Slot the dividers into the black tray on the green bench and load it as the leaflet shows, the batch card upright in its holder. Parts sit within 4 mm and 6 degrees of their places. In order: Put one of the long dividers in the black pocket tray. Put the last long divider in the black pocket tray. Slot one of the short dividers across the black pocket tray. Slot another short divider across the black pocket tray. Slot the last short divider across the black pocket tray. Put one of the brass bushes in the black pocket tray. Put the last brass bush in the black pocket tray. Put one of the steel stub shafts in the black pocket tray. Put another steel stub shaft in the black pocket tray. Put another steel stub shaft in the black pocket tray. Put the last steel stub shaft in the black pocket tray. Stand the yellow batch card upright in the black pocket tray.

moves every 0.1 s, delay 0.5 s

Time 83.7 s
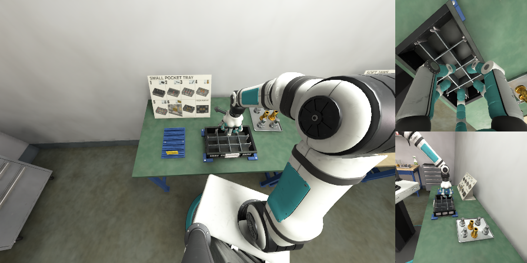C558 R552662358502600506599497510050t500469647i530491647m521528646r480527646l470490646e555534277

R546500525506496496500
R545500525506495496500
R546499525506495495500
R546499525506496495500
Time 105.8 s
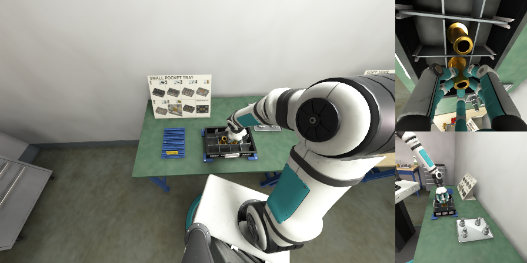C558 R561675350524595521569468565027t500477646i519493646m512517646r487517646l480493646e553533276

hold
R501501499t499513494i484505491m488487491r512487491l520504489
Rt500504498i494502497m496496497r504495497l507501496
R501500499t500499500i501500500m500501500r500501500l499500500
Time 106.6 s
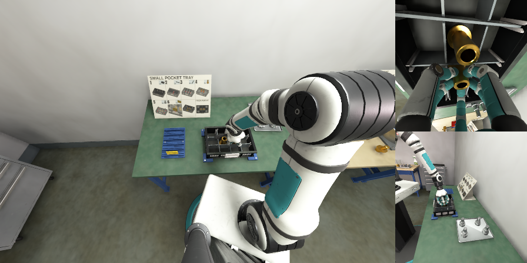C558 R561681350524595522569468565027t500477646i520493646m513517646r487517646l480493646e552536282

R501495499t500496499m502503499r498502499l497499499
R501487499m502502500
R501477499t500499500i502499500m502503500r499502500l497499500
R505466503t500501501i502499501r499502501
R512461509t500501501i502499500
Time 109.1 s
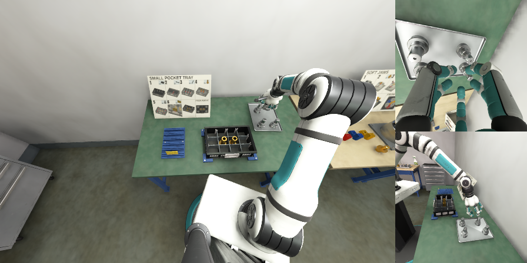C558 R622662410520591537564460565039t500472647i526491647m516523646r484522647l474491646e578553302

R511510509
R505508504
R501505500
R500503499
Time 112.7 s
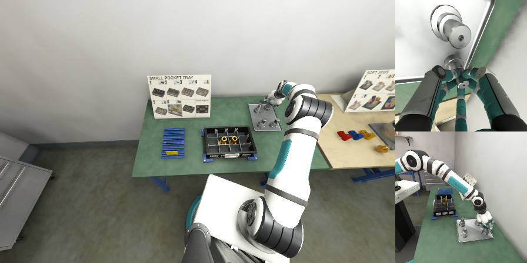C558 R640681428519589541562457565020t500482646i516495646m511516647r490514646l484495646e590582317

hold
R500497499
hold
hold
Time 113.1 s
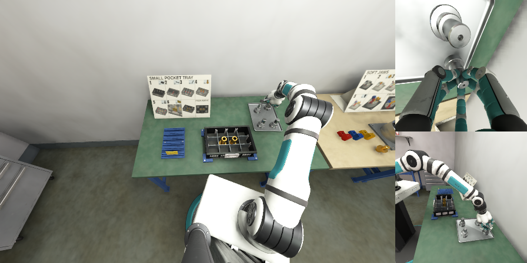C558 R640681428519589542562457565020t500482646i516495646m511516647r490514646l484495646e590582317

hold
R500487499500500500500
R501475499499500501500
R501460500499500501500
R499450497497501501500m486481486r515481485l522506486
R495444494497501501500
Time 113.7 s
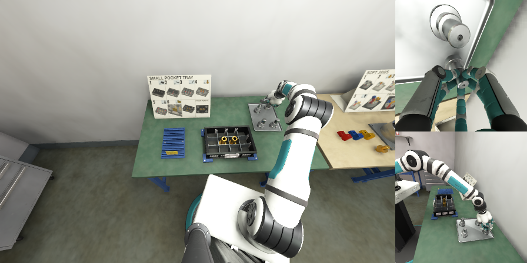C558 R640681428519589542562456565020t500482646i516495646m511515646r490514646l484495646e590582317

R489449488497501502500
R479465477497503502500
R469480468497504501500
R463491463498504501500
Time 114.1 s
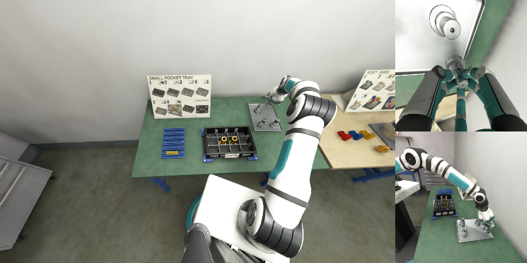C558 R640669428518590540563459566019t500482647i516494646m511515646r490513646l484495646e589576315

R462497462499505501500
R463500461498505501500
R462500461498504501500
R462499461499504501500
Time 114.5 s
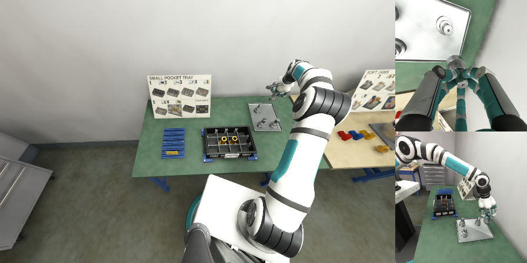C558 R635652423517592536566463565019t500482647i516494646m511514646r490513646l484495646e585566310

R462499461499505501500
R463499461498505501500
R463500462498504502500
R463500462498504502500
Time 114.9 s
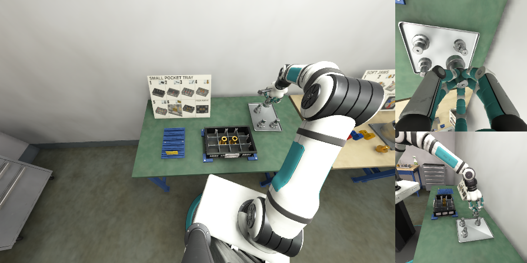C558 R618651407518593532570465562019t500482647i516494646m511514646r490513646l484494646e576550299

R464501462498505501500
R466502465498505501500
R470504469499504501500
R476506475499503501500
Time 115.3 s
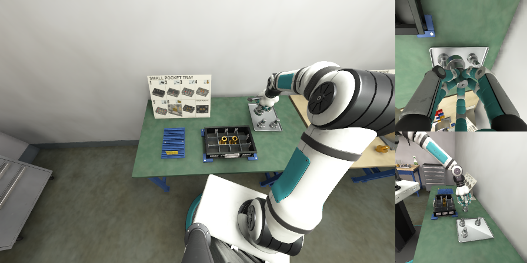C558 R602652390520593530575466557019t500482647i516494646m511514646r490513646l484494646e568540287

R482508480
R489508487499501501500
R495507492i478509485l523506485
R498504496
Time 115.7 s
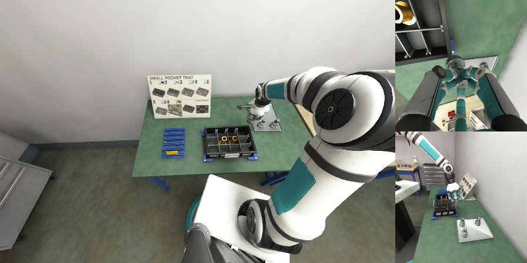C558 R586653374520594526579469552019t500482647i516494646m511514646r490513646l484494646e562534276

R500502498
hold
hold
hold
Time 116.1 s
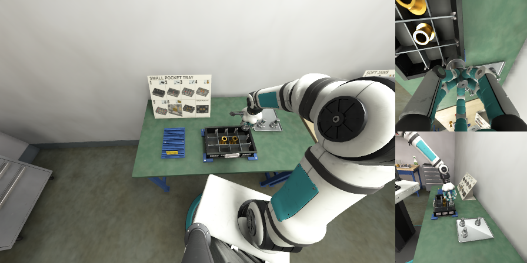C558 R578657366520595525581470550019t500482647i516494646m511514646r490513646l484494646e559532273

hold
hold
hold
hold
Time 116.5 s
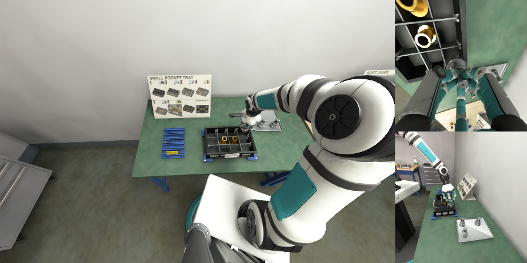C558 R577660365520595524581470550019t500482647i516494646m511514646r490513646l484494646e559532274

hold
hold
R500498498
Rm486482487l523505485
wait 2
R501501497502500500500
R501504496
R501507497501500499500
R500510499501500499500
R500513498
R501513498
R501514498
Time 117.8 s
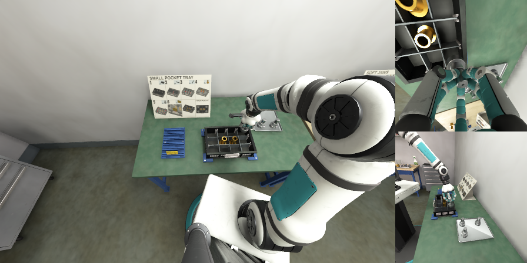C558 R577661365520595525581470550019t500482647i516494646m510514646r490513646l484494646e559532274

R500515498
R500516498
R500516498
R500514498
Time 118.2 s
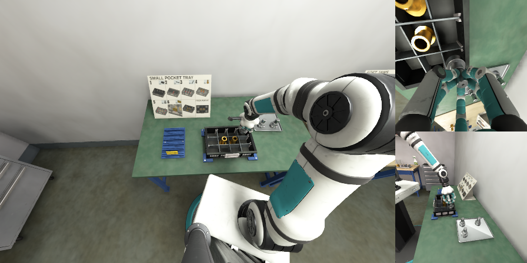C558 R577666365521594526581468550019t500482647i516494646m510514646r490513646l484494646e559534277

R500511499
R501507499
R501503499
R500500498
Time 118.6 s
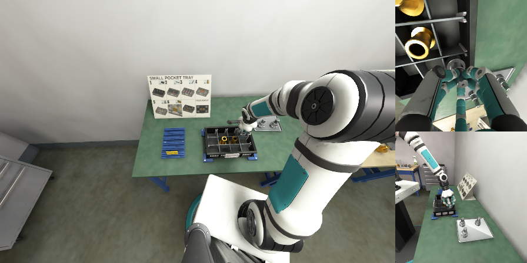C558 R577674365521594526581469549019t500482647i516494646m510514646r490513646l484494646e560536283

R500499498
hold
Ri477508485m487482487r515482486l523506485
R501500498t500514493i482506489m490486491r512486490l518505489
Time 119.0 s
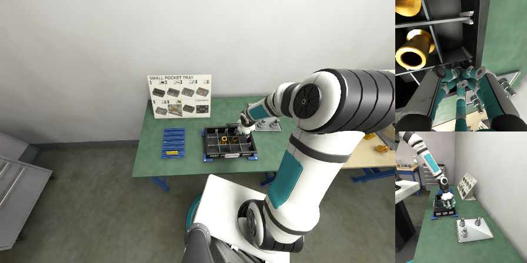C558 R577680365521594526581469550019t500482647i516494646m510514646r490513646l484494646e560539287

Rt500505498i494502497m496495497r504495497l506502497
Rt500499500i501500500m500501500r499500500l500499500
Rl499500500
R501499499r499500500l499499500
Rt500499499i500500499m500500499r500500499
R501498499t500497499i502499499m501502499r499502499l497499499
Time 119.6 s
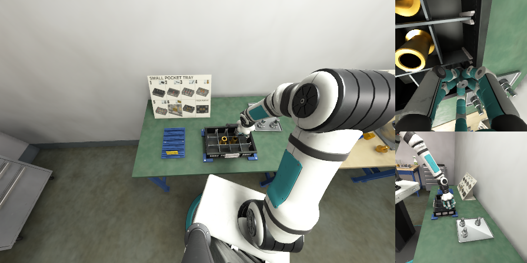C558 R577681365521594526581468549019t500481647i516494646m511514646r490513646l484494646e560539288

R501497499t500493500i507498500m504506500r496507500l493498500
R500495499t500493500i509498500m505507500r495508500l492498500
R500486498t500496500i506498501m504505501r496506501
R501476500l497499501
R506465506501501501500
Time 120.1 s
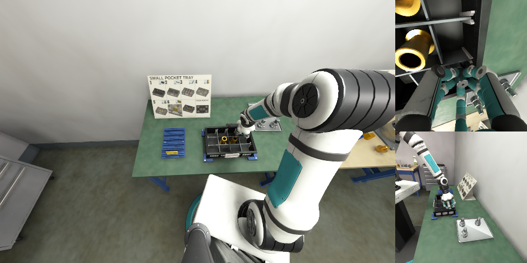C558 R577681365521594526581468549024t500479647i519493647m512516647r488515647l482493646e560539288

R513461515502502502500
R522470527503503502500
R530484537504505503500
R533494542504505503500i500501500
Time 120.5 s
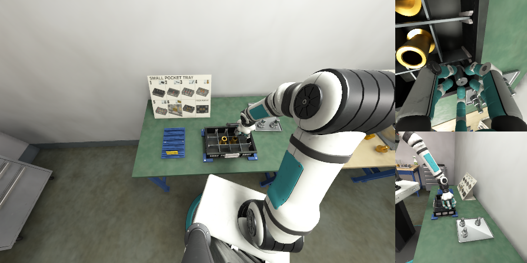C558 R577678364521594526581468550039t500472646i526491646m516522646r484522646l475491646e560538286

R534497543505505503500
R534499543506505503500
R534499542506505503500
R534499542505505503500
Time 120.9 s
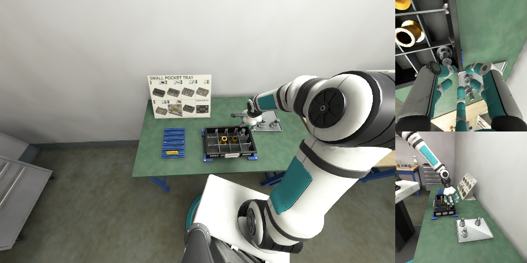C558 R582663372519594528583469546040t500472646i527491647m517523647r484522647l473491647e562535281

R533501541505505503500
R531503539505505503500
R528505534505505503500
R522508527505504502500
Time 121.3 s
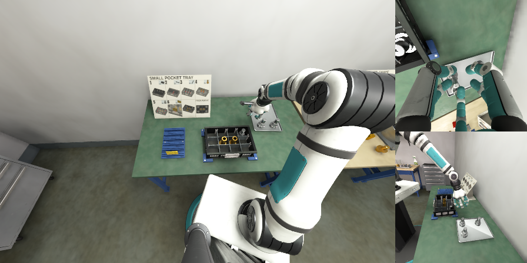C558 R597662391517593533588471537040t500472646i527492647m517523647r484522647l473491647e568542291

R517510520504502501500
R510510512502501501500
R505509505
R502506501
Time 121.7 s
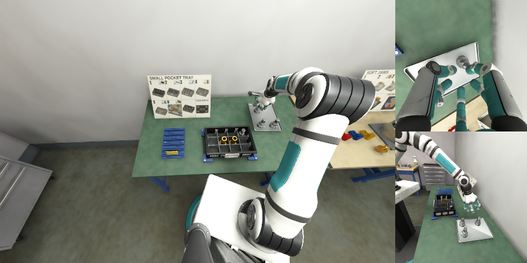C558 R611663410515592537592473529040t500472646i527492647m517523647r484522647l473491647e576553303

R501503499
hold
hold
R500499499
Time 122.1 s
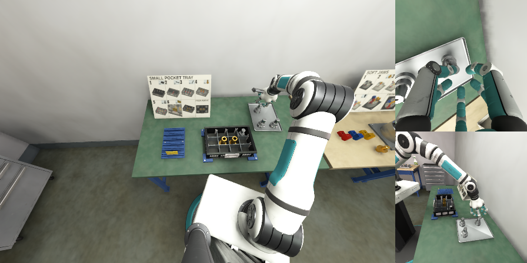C558 R618667420514590541594475524040t500472646i527492647m517523647r484522647l473491647e580562309

hold
hold
hold
R500505499501501500500
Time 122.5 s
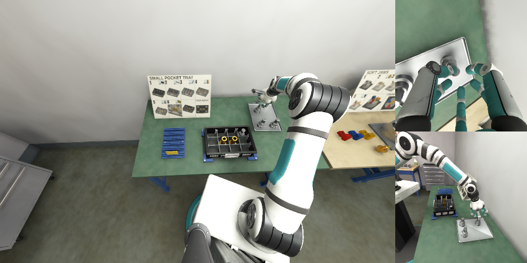C558 R619670420514590541594475524040t500472646i527492647m517523647r484522647l473491647e581563310

R500511499501501499500
R500515499
R500515499
R500515499
R500513498
R501507499
R501503499
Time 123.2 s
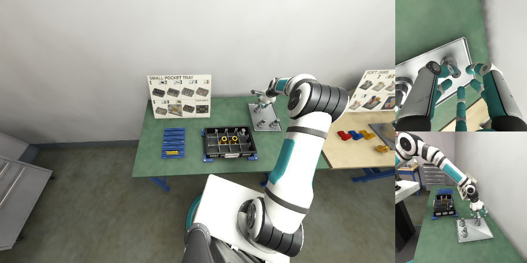C558 R619672421515590542594474523040t500472646i527492647m517523647r484522647l473491647e581564311

R501501498
R500500498
hold
hold
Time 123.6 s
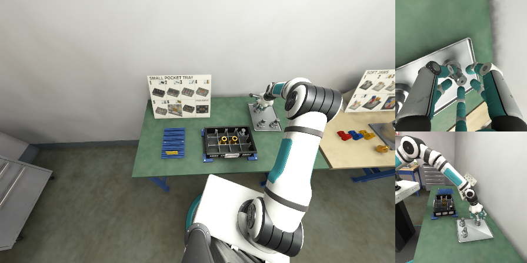C558 R618679421515590542594474523040t500472646i527492647m517523647r484522647l473491647e581568313

Rt500501500i498500500m499498500r501498500l502501500
Rt500505500i494501500m497495500r503496500l505502500
Rt500508500i491502500m495493500r505493500l508503500
Rt500510500i490503500m493491500r506491500l510504500
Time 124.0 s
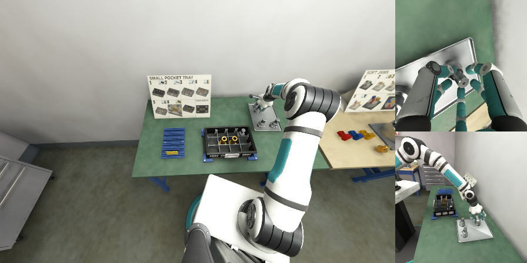C558 R618680421515590542594474523040t500472646i527492647m517523647r484522647l473491647e581568313

Rt500505500i494502499m496495499r504495499l506502499
Rt500505500i494502499m499499499r504495499l501500499
Rt500504498i493503497m495493496r504495497l508502496
Rt500510494i485505491m489486491r509488492l517505491
R501499499t500512493i482506489m488483489r511485489l520506489
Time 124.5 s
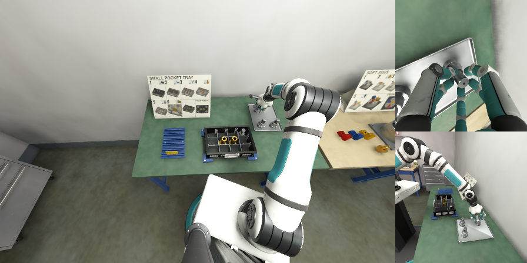C558 R618680421515590542594474523028t500478647i521493647m513518647r487518647l479493647e581568313

Rl518506490
Rr510486490
hold
R501498499501500500500
hold
R501497499
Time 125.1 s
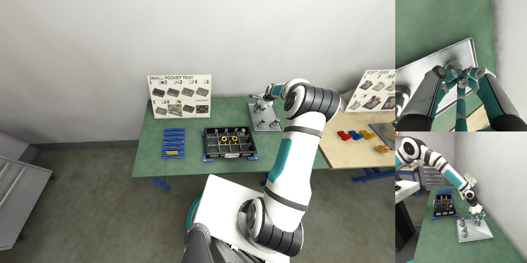C558 R618681420515590541594474523020t500482646i517494647m511515647r490514646l482494647e581568313

R500488499500500500500
R500477499499500501500
R501461500499500501500t500513492i482507488m488484488r512485488l519507488
R500449498498499501500t500515491i479507486m487482487r513483487l522507487
R496445496497498501500t500516490i478508485m486480485r515482485l524508485
R490450492496496501500m487480486
R477463485497492501500
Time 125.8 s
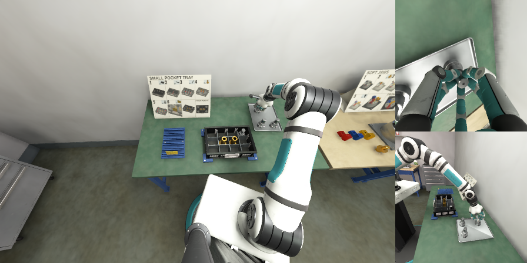C558 R618679420515590541594474523019t500482646i516494647m511515647r489514646l482494647e581568313

R465477477498488501500
R458490471498485500500
R457496471499484500500
R457499471499485500500
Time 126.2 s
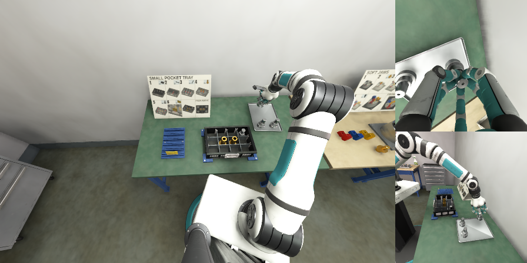C558 R618661420513592538594476525019t500483646i516494646m510514646r489513646l482494647e579560308

R458499471499485500500
R458499471498485500500
R457499471498485500500
R457499472499485501500
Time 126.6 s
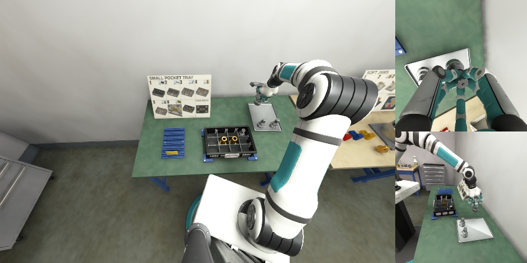C558 R604650411506593536588478541019t500483646i516494646m510514646r489513646l483494646e574549299

R457499471499484501500
R458499471498484500500
R458498471498485500500
R457499472499485500500
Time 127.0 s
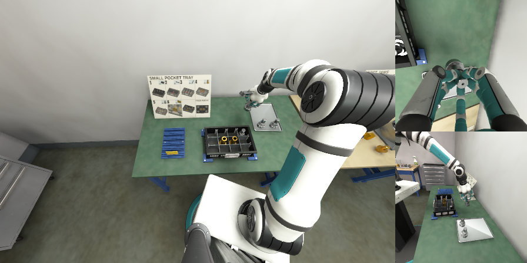C558 R584651399499594535576478561019t500483646i516494646m510514646r489513646l483494646e567541290

R457499472499485500500
R458499472499485501500
R459500472499485501500
R462502474498486500500
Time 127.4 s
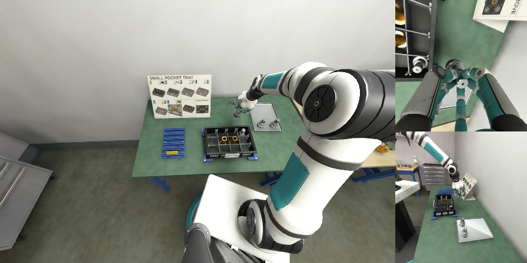C558 R563652385490594532557480579019t500483646i516494646m510514646r489513646l483494646e560535280

R466504477498488500500
R473506482499490501500
R480507486500493501500
R489507490500496500500
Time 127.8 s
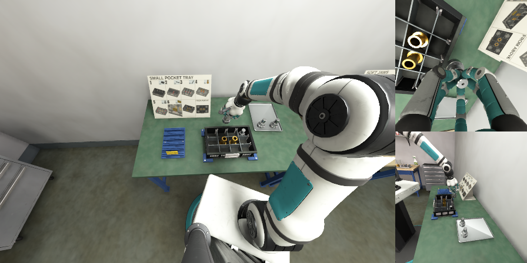C558 R546653375484595528540480589019t500483646i516494646m510514646r489513646l483494646e557533275

R495506494500497500500
R498504497i478507485m488480486l523508485
R500501498
hold
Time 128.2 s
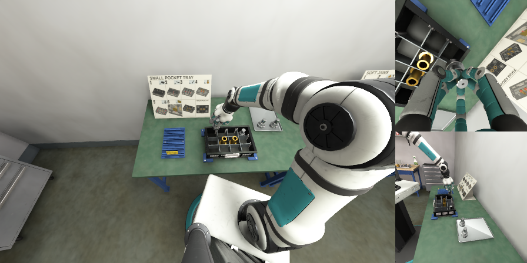C558 R530655365480595523523482596019t500483646i516494646m510514646r489513646l483494646e554532272

hold
hold
R501498499
hold
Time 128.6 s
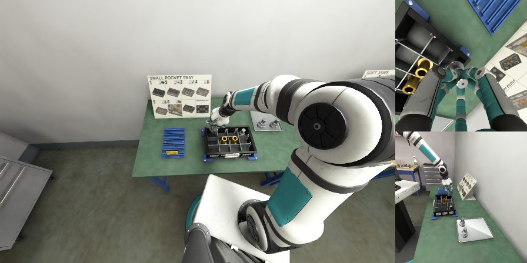C558 R527659363479595522518482597019t500483646i516494646m510514646r489513646l483494646e552532273

hold
hold
R501501498500501501500
R501505498500501502500
R501508498
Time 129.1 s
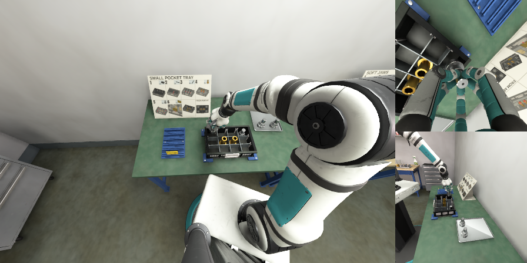C558 R527660363479595522518482597019t500483646i516494646m510514646r489513646l483494646e552532273

R501510498
R501512498
R501513499
R501514499
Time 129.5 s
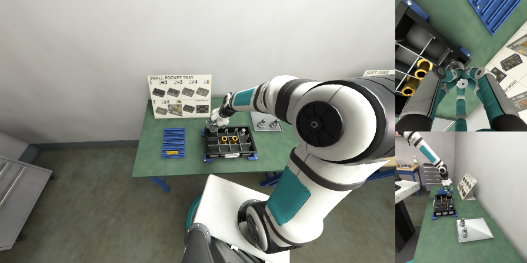C558 R527661363478595522519483597019t500483646i516494646m510514646r489513646l483494646e552533274

R501514498
R501516498
R501516498
R500515498
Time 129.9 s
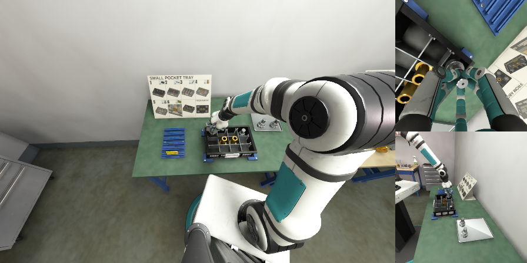C558 R527667363477595522520483597019t500483646i516494646m510514646r489513646l483494646e552534278

R501511499
R501507499
R501503499
Rt499516490m488481487l523507485
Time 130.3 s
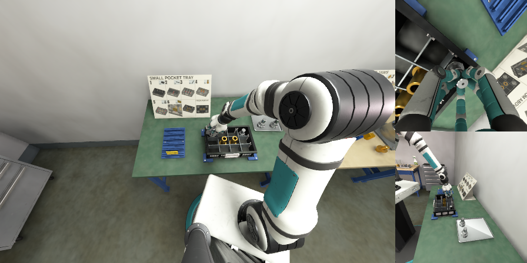C558 R527675363477595522520483597019t500483646i516494646m510514646r489513646l483494646e551537283

hold
hold
R500500498t500508495i488504493m494490494r508490493l512504493
R500501498t500500501i499500500m500499500r500499500l500500501
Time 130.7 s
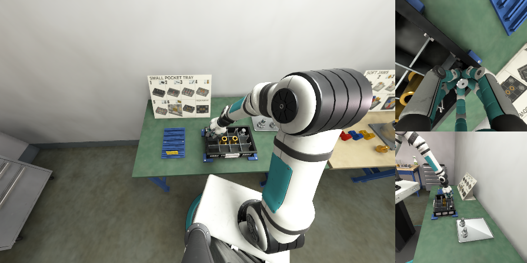C558 R527680363477595522520483597018t500483646i516494646m510514646r489513646l483494646e551539288

R501500499t500499500i501500500m500501500r500501500l499500500
Rr500501500
R500499499t500500499i500500499m500500499r500500499l499500499
Rt500499499i500500499m500501499r499501499
R501497498t500495500i504499500m503504500r497504500l495498500
R501495498t500490500i510497500m505507500r494508500l492497500
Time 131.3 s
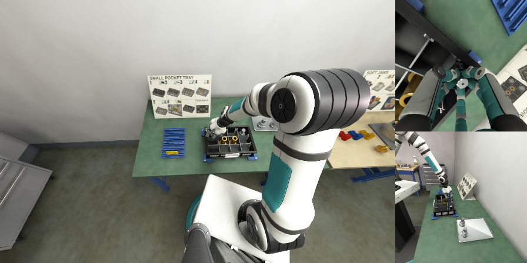C558 R527681363477595522520482596021t500481647i517494647m511515647r489514647l482494647e550540288

R501486499t500493500i508498500r496506500
R502477500t500497500l496499500
R509466501499501500500l499500500
R518461503498503499500t500500501
R533470507497506498500
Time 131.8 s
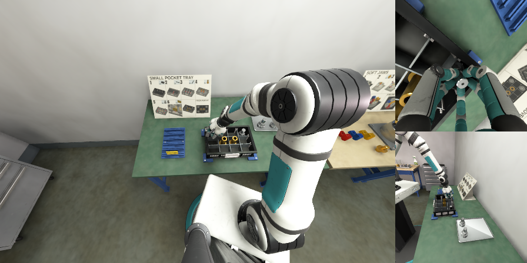C558 R527680363477595522520483597026t500479646i519493646m512517646r488516646l479494646e550539288

R545483511496509498500
R551493514495510498500
R553498513495510497500
R553499513495510497500
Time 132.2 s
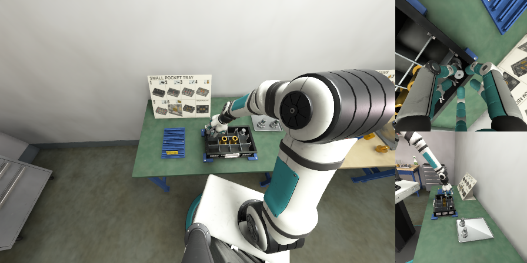C558 R528671363477595521520483596039t500472646i527491646m517522646r484522646l473491647e552536281

R552499512495509497500
R552499512496509497500
R552499513496510496500
R552499513495510496500
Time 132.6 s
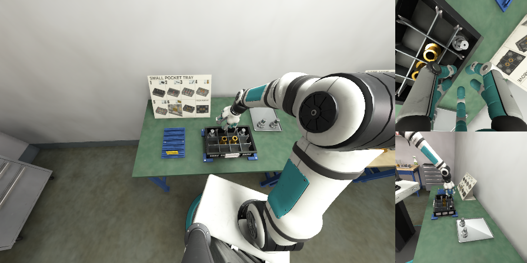C558 R546662368482597518531488594040t500472647i527491646m517523646r484522646l473491647e557535280

R552500513495510497500
R553500513496510497500
R552500513496510497500
R548502512496509497500
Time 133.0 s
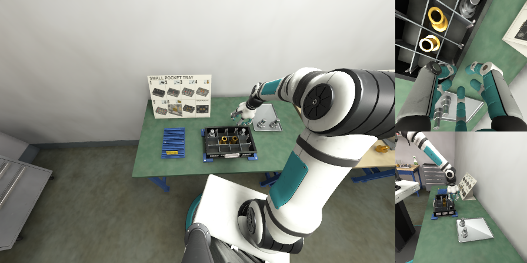C558 R569662374488598513544493590040t500472647i527491646m517523646r484522646l473491647e564538286

R543504510496508497500
R536506508497506497500
R528507506498505498500
R518508504499504499500
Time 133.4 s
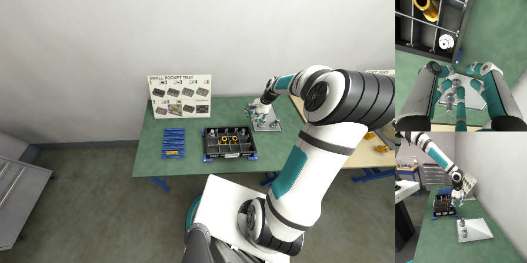C558 R592662380494600507557497582040t500472647i527491646m517523646r484522646l473491647e572544293

R510508501
R504506500500500499500
R501502500
hold
